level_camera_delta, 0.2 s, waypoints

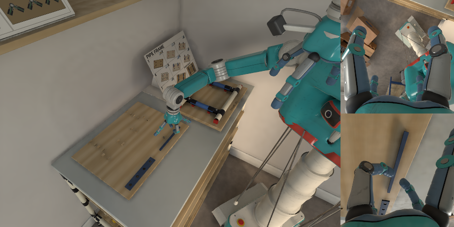R 16 756 663, 0 100 0, 44 0 -90, 17, tips 0 -15 111, 96 0 109, 0 15 111, -93 0 111. L 247 225 291, 0 100 0, -45 0 89, 126, tips 0 73 123, 73 0 123, 0 -73 123, -73 0 123. Base. Camera 1616, 0 70 72, 100 0 0

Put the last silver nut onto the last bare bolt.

R477504493500501500501t500500500i500500500m500499500r498500498 L500500500500500501500 B500500500
